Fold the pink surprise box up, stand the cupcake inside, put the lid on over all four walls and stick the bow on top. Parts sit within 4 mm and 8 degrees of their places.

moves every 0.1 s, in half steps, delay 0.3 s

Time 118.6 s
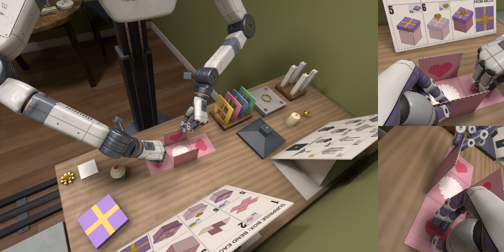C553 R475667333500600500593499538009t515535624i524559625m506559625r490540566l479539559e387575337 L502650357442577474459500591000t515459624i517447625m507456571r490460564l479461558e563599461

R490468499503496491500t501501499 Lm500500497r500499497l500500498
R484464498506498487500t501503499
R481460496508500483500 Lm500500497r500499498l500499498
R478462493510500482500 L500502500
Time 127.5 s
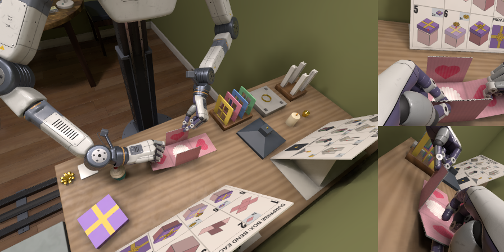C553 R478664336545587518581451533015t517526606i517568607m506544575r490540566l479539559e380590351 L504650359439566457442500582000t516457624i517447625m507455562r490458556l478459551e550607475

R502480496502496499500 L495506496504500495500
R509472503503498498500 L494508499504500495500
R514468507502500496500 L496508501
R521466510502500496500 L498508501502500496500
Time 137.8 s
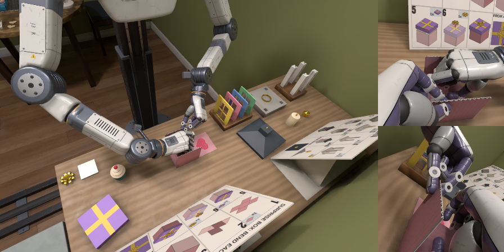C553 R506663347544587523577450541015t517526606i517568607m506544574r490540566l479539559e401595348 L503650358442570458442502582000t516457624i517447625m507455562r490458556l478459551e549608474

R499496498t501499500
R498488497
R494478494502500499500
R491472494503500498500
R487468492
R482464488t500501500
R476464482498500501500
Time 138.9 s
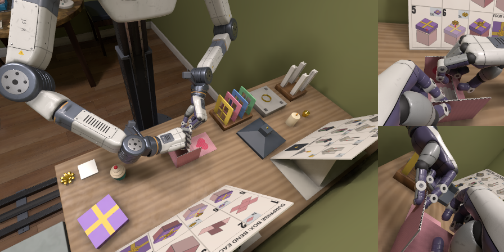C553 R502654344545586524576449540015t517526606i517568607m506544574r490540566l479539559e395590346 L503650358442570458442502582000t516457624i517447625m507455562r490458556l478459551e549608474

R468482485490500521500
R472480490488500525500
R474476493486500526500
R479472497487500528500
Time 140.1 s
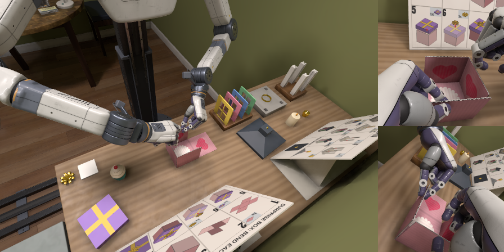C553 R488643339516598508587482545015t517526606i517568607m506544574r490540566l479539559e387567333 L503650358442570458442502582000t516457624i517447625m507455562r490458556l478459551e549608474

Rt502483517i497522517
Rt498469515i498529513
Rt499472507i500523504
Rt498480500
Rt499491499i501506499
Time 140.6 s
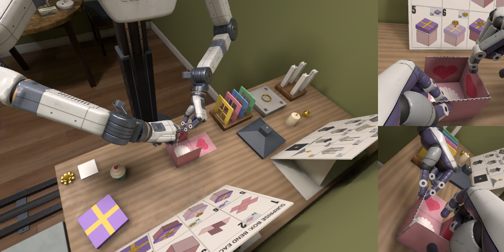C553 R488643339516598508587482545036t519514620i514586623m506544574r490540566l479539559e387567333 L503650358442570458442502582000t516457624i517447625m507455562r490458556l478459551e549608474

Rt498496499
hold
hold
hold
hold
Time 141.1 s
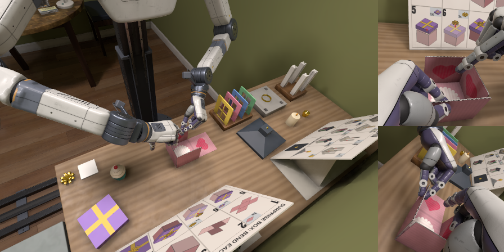C553 R488643339516598508587482545072t515488623i515606624m506544574r490540566l479539559e387567333 L503650358442570458442502582000t516457624i517447625m507455562r490458556l478459551e549608474

hold
hold
hold
hold
hold
hold
hold
Li508534479
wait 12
R499498498503504501500t500514502i499486502
R497496499504512499500t500516502i499483502
R496494501511520498500t500514501i500486501
R493492504513526498500t500509500i500490500e478492503
R493490504518532498500t500509499i500490499
R493490504518534498500t500509499i500490499
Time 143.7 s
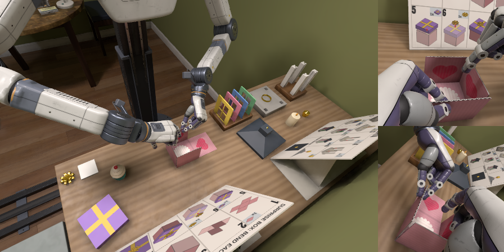C553 R487642339516598509589481541050t515502625i515591626m506544574r490540566l479539559e386567333 L503650358442570458442502582000t516458624i517448625m507455562r490458556l478459551e549608474

R493492507519536497500t500510500i500488500
R494490509519536497500t500510500i500488500
R495492511519538497500t500509500i500489500e483476499
R497492509519536497500t500509500i500495500
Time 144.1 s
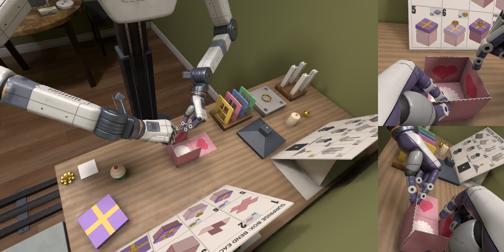C553 R486640340520596517595477519033t515513624i515578625m506544574r490540566l479539559e381565334 L503650358442570458442502582000t516458624i517448625m507455562r490458556l478459551e549609474

R498496508518532498500t500501500i500497500
R500498512516528499500t501510498i502488497m500500498r500500498l500500499
R503500512515524497500t500503499i500497499m500499500r501500500l501500500e547426462
R504500509515528497500t501513497i502490497m500500498r500500499l500500499e558428464
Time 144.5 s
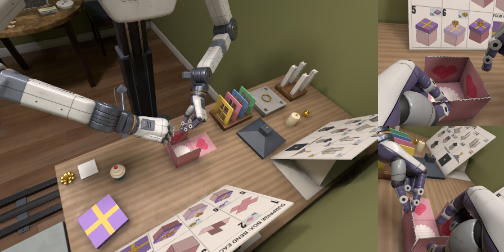C553 R485638342528593524596474491016t515524625i515567625m506544574r490540566l479539559e378561334 L503650358442570458442502582000t516458624i517448625m507455562r490458556l478459551e549608474

R501506509517534501500t500499501i499506502m500500501r500500501l500500501e543456479
R500510507517538501500t500505499i500496499m500500499r500500499l500500499
R500512512519536500500t499495502i498507502m500500502r500500501l500500501
R500514512519536497500i499505501m500500501
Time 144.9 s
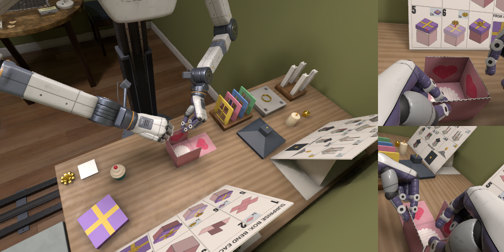C553 R486638345534590528592474470003t516533623i517558623m506543573r490540565l479539559e385550329 L503650358442570458442502582000t516458624i517448625m507455562r490458556l478459551e549609474

R502512511519536497500e502522503
R501514509521538498500
R501512509521538498500
R502514511518536498500
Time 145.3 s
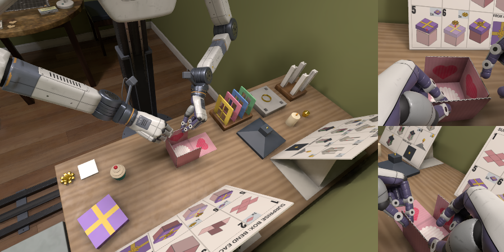C553 R486640347542586529581479445010t515529624i515564625m506544574r490540566l478539560e389548327 L503650358442570458442502582000t516458624i517448625m507455562r490458556l478459551e549608474

R504516509518536498500
R504516507519536497500
R503518505519536497500
R503518505519536497500
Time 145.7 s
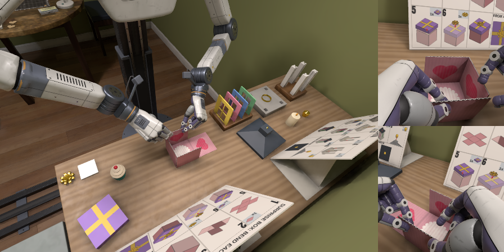C553 R487642349551581529564486425011t515528625i515565625m506544574r490540566l478539560e390553328 L503650358442570458442502582000t516458624i517448625m507455562r490458556l478459551e549608474

R503518505518534498500
R503516505512522500500
R503514505
R505514504500502500500
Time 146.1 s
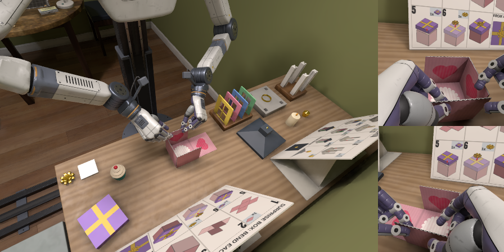C553 R488645350559576526544497410011t515528625i515565625m506544574r490540566l478539560e391559329 L503650358442570458442502582000t516458624i517448625m507455562r490458556l478459551e549608474

R507514503
R506512501
R503510501
R502508499
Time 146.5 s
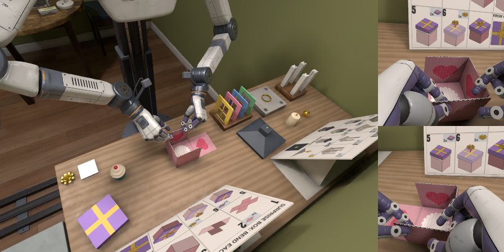C553 R489648351561576524537500407011t515528625i515565625m506544574r490540566l478539560e393563330 L503650358442570458442502582000t516458624i517448625m507455562r490458556l478459551e549608474

R500506500
R502504499
hold
hold
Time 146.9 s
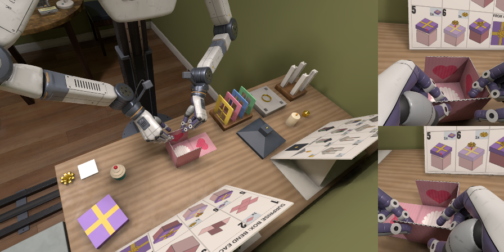C553 R489650351561576524537499407011t515528625i515565625m506544574r490540566l478539560e394565331 L503650358442570458442502582000t516458624i517448625m507455562r490458556l478459551e549608474

hold
R501500497t500507500i500495500
R501498497
Rt500507500i500495500
Rt500506500i500495500
Rt500505500i501495500
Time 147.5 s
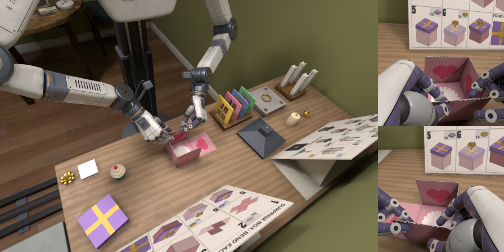C553 R489650351561576524537499407009t515530625i515564625m506544574r490540566l478539560e394565331 L503650358442570458442502582000t516458624i517448625m507455562r490458556l478459551e549608474

Rt500506500i501495500
Rt500505500i501495500
Ri500495500
Rt501507497i501494497l501500499
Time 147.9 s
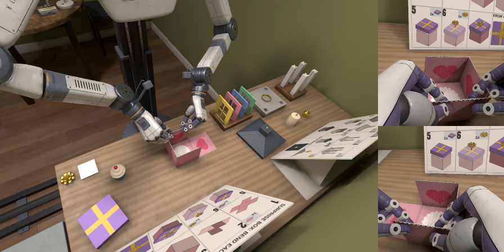C553 R489650351561576524537499407000t515538625i516558626m506543574r490540566l478539560e394565331 L503650358442570458442502582000t516458624i517448625m507455562r490458556l478459551e549608474

R502502499t502517492i503484492m500500497r500500497l501500498 Lt503484494i504519492
Rt503527487i505475487l501500497 Lt500499500i500500501
Rt503527486i505474486m500500497r500500497 Lt500502500i500498500
Rm500500497r500500497l501500497 Lt500504499i500496499
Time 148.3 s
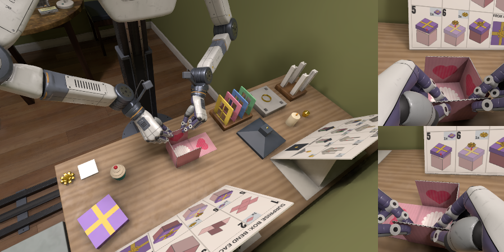C553 R489650351561576524537499407000t515541625i516554626m506544574r490540566l478539560e394565331 L503650358442570458442502582000t516458624i517448625m507455562r490458556l478459551e549608474

Rt504526487m500500497r500500497 Lt500510500i499490499m500500502r500501502l500501502
Rm500500497r500500497l500500498 L500500500t499520500i498480499m500501507r501503503l500501504
Rm500500497r500500497l500500498 Lt499516500i499485500m500501505r500501506l500501503
Lt500508500i500493500m499501507r500501504l501501505
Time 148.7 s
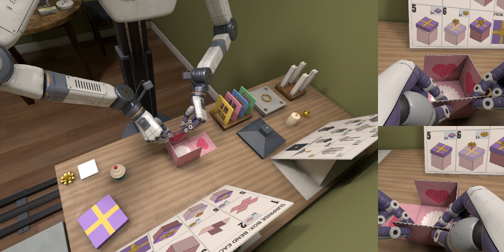C553 R489650351561576524537499407000t515543624i517554625m506544570r490540562l479539556e394565331 L503651358443570458442501582000t516461624i516445625m507455562r490458556l478459551e549608474

Rm500500497r500501498l500501498 Lm499500506
Lm500500505r500500502l501501504
L503498501r500500502l500500502
Rm500501498r500501499l500501499 L504496502r500500502
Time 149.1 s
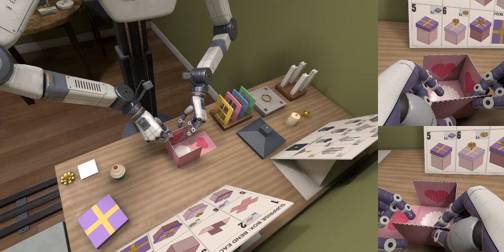C553 R489650351561576524537499407000t515543624i517554625m506544567r490540559l479539553e394565331 L503651358443570458442501582021t515478624i515428625m506456569r490460562l478460556e549608474

R500500500 L505492504r500500502
L509490506r500500502
Rr499501499l500501499 L512486507499504498500
L514486507497510495500
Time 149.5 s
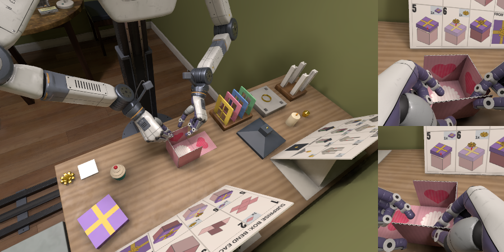C553 R489650351561576524537499407000t515543624i517554625m506544564r490541557l478541552e394565331 L503651358443571458442501582021t515478624i515428625m506457574r490460564l478461559e549608474

L514484507493518490500
L516482506490526488500
L517482503489534483500
L518482502488536482500
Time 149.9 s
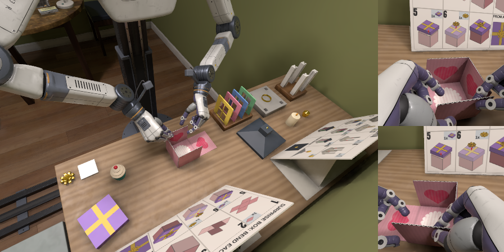C553 R489650351561576524537499407000t515543624i517554625m506545563r490542556l478542551e394565331 L505649360442571459445503583021t515478624i515428625m506456574r490460566l478461559e553606475

L518482502488534482500
L519482504489534483500
L520482501489534483500
L521484498489534483500
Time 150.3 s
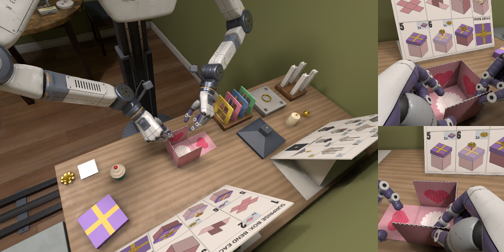C553 R489650351561576524537499407000t515543624i517554625m506545563r490542556l478542551e394565331 L508645361443574466464514592021t515478624i515428625m506456574r490460566l478461559e564597472

L518486495488534482500
L519486492488536482500
L518488491489536483500
L518490488489536483500
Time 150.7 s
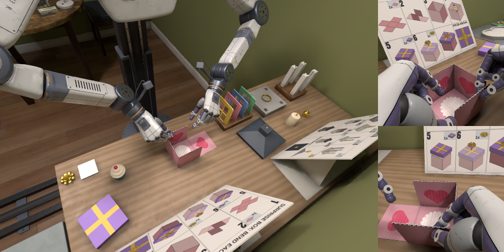C553 R489650351561576524537499407000t515543624i517554625m506545563r490542556l478542551e394565331 L512642361445579473487524596021t515478624i515428625m506456574r490460566l478461559e575585465

L516492487489534483500
L516492485488534482500
L516496485488534482500
L514498481488534482500
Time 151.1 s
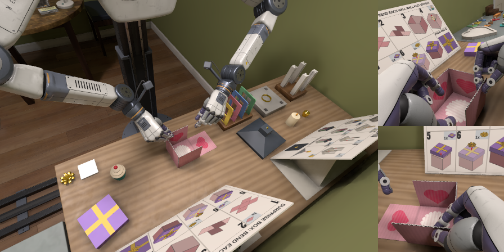C553 R489650351561576524537499407000t515543624i517554625m506545563r490542556l478542551e394565331 L516640360449583479514532594021t515478624i515428625m506456574r490460566l478461559e583570453

L513500480488534482500
L510500479489534483500
Rt505526488r500501499 L509504477490536481500
L506506477490536481500
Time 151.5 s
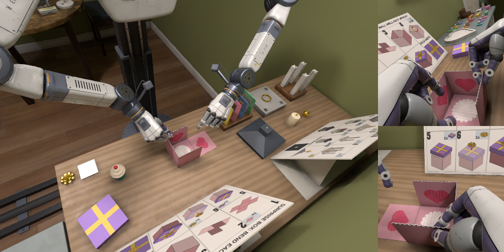C553 R489650351561576524537499407000t515543624i517554625m506545563r490542556l478542551e394565331 L519639357455587482539537584021t515478624i515428625m506456574r490460566l478461559e585558441

L505508478488534482500
L503508479488534482500
L502510482489532483500
L501508483490528485500
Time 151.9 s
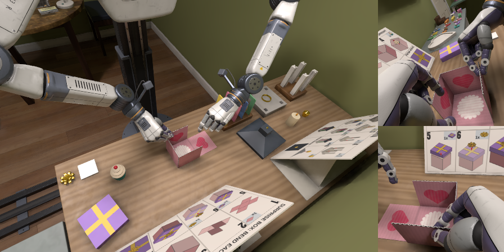C553 R489650351561576524537499407000t515543624i517553625m506545563r490543556l478542551e394565331 L521640353462591485562537570021t515478624i515428625m506456574r490460566l478461559e582551429

L500508488492522488500
L499506491495516492500
L501504494497510495500
hold
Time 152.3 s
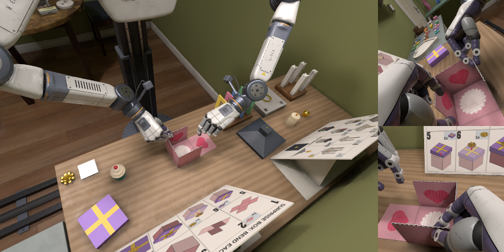C553 R489650351561576524537499407000t515543624i517553625m506545563r490543556l478542551e394565331 L522642349470594485579533552021t515478624i515428625m506456574r490460566l478461559e578549421

hold
hold
hold
Lt499504501i499495501
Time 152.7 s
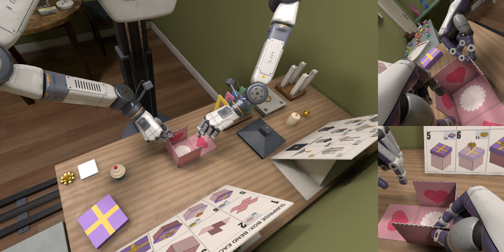C553 R489650351561576524537499407000t515543624i517553625m506545563r490543556l478542551e394565331 L522642347472595485584531544021t515478624i515428625m506456574r490460566l478461559e576549418

Lt499514502i499484502
Lt500525500i500475500
Lt501528498i501474497
Lt501520497
Lt500510498i500492498
hold
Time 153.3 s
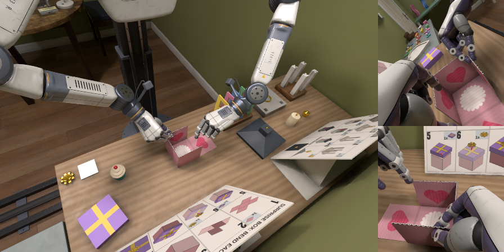C553 R489650351561576524537499407000t515543624i517553625m506545563r490543556l478542551e394565331 L522642347472595485584531544043t515492626i515411627m506456574r490460566l478461559e576549418

hold
hold
hold
Rt506526487
hold
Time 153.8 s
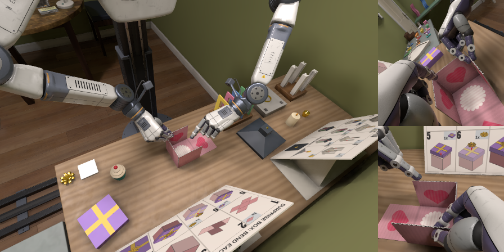C553 R489650351561576524537499407000t515543624i517553625m506545563r490543556l478542551e394565331 L522642347472595485584531544072t515512623i515394624m506456574r490460566l478461559e576549418

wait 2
R498496497499500498500 Lt500485501i500516501
R496492493496500498500 Lt500484501i500518499
R487492484495500496500 Lt500487498i500514495
R482494476495500492500 Lt500491492i501513483
R473496465493500490500 Lt501489484i501511485
R468496459495500489500 Lt500490485i501510490
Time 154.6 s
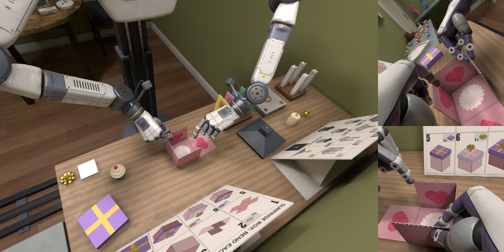C553 R489649350562575523537498407000t515543624i517554625m506545563r490543556l478542551e393565331 L522642347472595485584531544049t515498624i515411624m506456574r490460566l478461559e576549418

R466492455498500489500 L497506499t501489490i501510498
R465490454500500488500 L496514498499498503500t501489497i501505500
R461490456504498488500 L492526496497498507500t501494499i501504500
R461494459506498487500 L489534495496496508500t500498500i500502500
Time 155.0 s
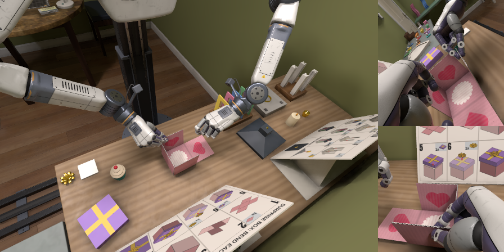C553 R484648343566572520537492407000t515543624i517554625m506545563r490543556l478542551e386564332 L522642347472595485584531544028t516484608i516426608m506456574r490460566l478461559e576549418

R466496467507498488500e463492512 L488542493494496509500
R476496475505500489500 L487546494495496511500t500498500
R488496486504500492500 L487546494495496511500t500499499i500503499
R494498494504500495500 L488542493497496509500t500494498i501507497m500500498r500499498l501500498
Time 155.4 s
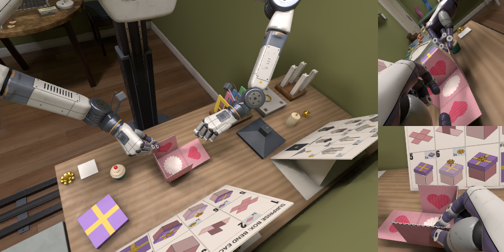C553 R477646335572566523537491408000t515543624i517553625m506545563r490543556l478542551e376562336 L521648346469593483582535545017t517477607i517432608m506456574r490460566l478461559e575554418

L492532496497496507500t500498499i500502499m499500500r500499500l501500500
L495520496498498504500t500500501i499497501m500500501r500500501l500500501
R500500500 L496510498497498502500
hold
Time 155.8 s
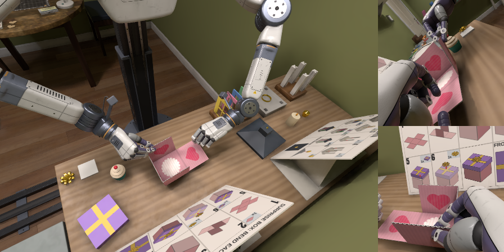C553 R474645332575562525537492407000t515543624i517553625m506545563r490543555l478542551e372562337 L518656345463591479578542546011t517473605i518436606m506456573r490459565l479461558e572566419

hold
hold
hold
L497508499500498500500
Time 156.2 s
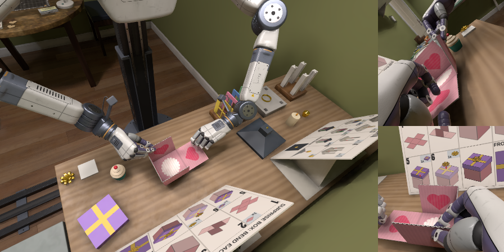C553 R474645332575562525537492407000t515543624i517553625m506545563r490543555l478542551e372562337 L517658345462590478577544546014t517474607i517432608m506456574r490460566l478461560e570569420

L492516498498496501500
L486520500
L482516502498498501500
L478510500
L476506497
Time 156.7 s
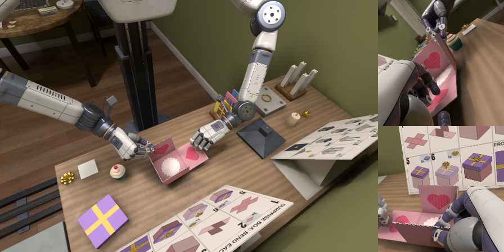C553 R474645332575562525537492407000t515543624i517553625m506545563r490543555l478542551e372562337 L516660344462589476576545547014t517474607i517432608m506456574r490460566l478461560e570571420

L473504491
L475504490
R502502499499500503500 L483504492
R503504501499500506500 L493504497499500503500
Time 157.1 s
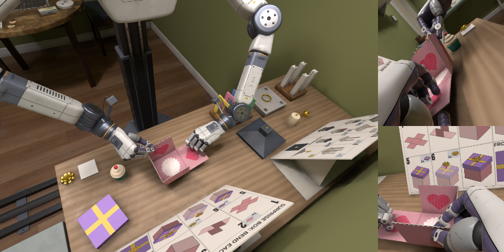C553 R474645332575562525537492407000t515543624i517553625m506545563r490543555l478542551e372562337 L512662344462589476576545547014t517474607i517432608m506456574r490460566l478461560e568573420

R507508503499500510500 L499502498
R509510503500500512500 L497502499
R511512502500500514500 L498502497498500501500
R511514502499500517500 L497502499
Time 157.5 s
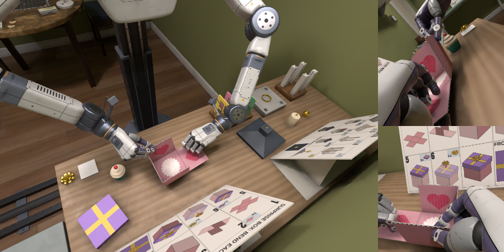C553 R474646332573563525537493407000t515543624i517553625m506545563r490543555l478542551e372562337 L509663343461589476575546547015t517474607i517432608m506456574r490460566l478461560e566575418

R511512502499500517500 L497500499499498503500
R511512505501500516500 L497500499
R507510503500500512500
R506506501499500510500 L499500498498500501500
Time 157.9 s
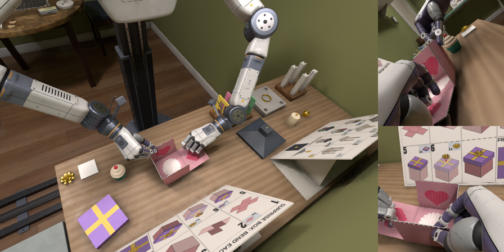C553 R476649333567570524538497407000t515543624i517553625m506545563r490543555l478542551e376560334 L509663343460588475575547547015t517474607i517432608m506456574r490460566l478461560e566576418

Lt501499499
hold
hold
hold
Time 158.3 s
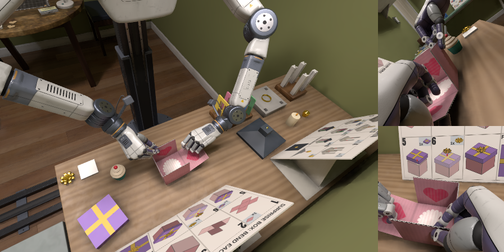C553 R478650333561575524538499407000t516543624i517553625m506545563r490543555l478542551e381558332 L508663343459588474574548547015t517474607i517432608m506456574r490460566l478461560e565577419

R499506503 L503500498498506501500
R501506504498502504500 L509498496498510501500
R503506505 L508490497499508503500t499499500
R503506505497500507500 L503480498499504503500
R503504505 L495474496498502504500
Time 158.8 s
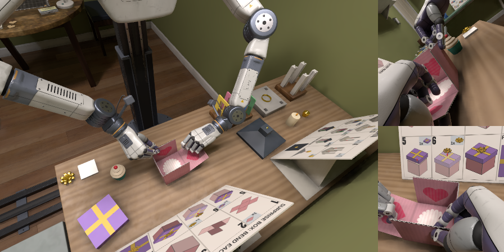C553 R478650333561576524538499407000t516543624i517553625m506545563r490543555l478542551e382558331 L508663343459587474574548546015t518474606i517432608m506456574r490460566l478461560e565577419

R503504505499500506500 L487470492498500504500
R502504503499500503500 L481470489499500506500
L479472483499500506500
L480476480496500505500
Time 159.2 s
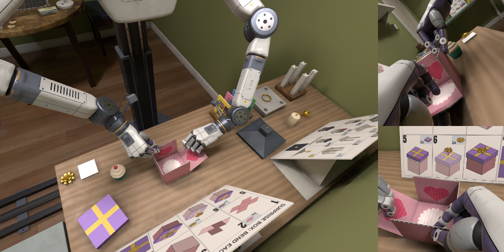C553 R478650334558578522537499407000t516543624i517553625m506545563r490543555l478542551e384557330 L509660342456586475575550542014t517474607i517432608m506456574r490460566l478461560e565575418

L479478478496500505500
L481484474
L482488473498500504500
L486494475498500504500
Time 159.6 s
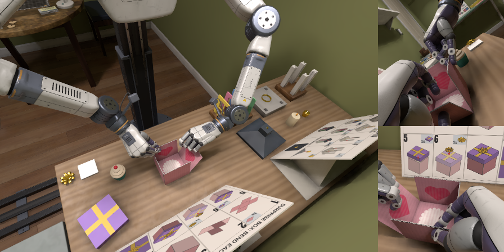C553 R479650335558579522538499407000t516543624i517553625m506545563r490543555l478542551e385557330 L505654339453584474573554542014t517474607i517432608m506456574r490460566l478461560e565574417

L490498481499500506500
hold
L497500495498500501500t501500499
L500500500
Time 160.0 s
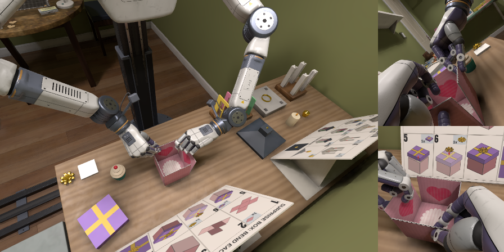C553 R479650335558579522538499407000t516543624i517553625m506545563r490543555l478542551e385557330 L501651334451583472572556541014t517474606i517432608m506456574r490460566l478461560e563574414

hold
hold
hold
L494500494500506500500t499500500
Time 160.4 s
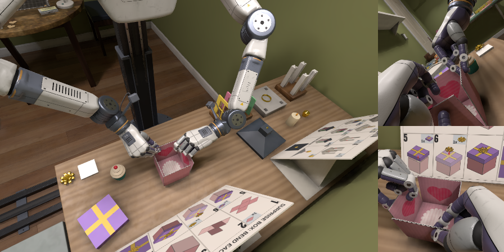C553 R479650335558579522537499407000t516543624i517553625m506545563r490543555l478542551e385557330 L501651333450582472571558540014t518474606i517432608m506456574r490460566l478461560e561575413

L486500490500510500500
L480500484500510500500t499500501
R499502498 L476500482
L475502480
